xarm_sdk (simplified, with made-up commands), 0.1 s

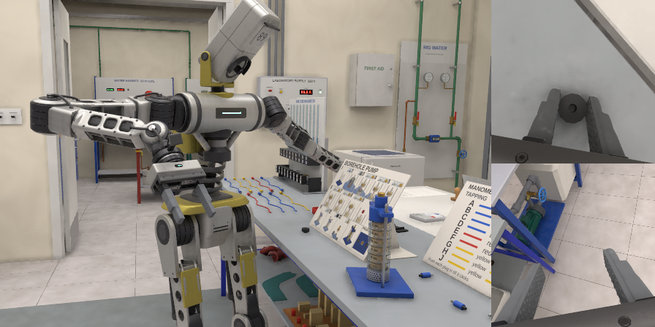R 454 -360 257, 72 1 -69, 1 -100 0, 65. L -23 827 18, -12 52 -85, 97 23 0, 29. Base. Camera 1182 -833 476, -76 63 -13, 64 77 1
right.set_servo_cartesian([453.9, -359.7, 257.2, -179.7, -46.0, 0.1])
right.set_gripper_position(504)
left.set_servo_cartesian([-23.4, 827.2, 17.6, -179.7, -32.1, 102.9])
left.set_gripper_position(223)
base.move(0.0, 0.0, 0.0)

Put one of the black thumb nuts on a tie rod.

left.set_servo_cartesian([-23.3, 827.2, 21.2, -179.8, -32.1, 103.0])
left.set_gripper_position(97)
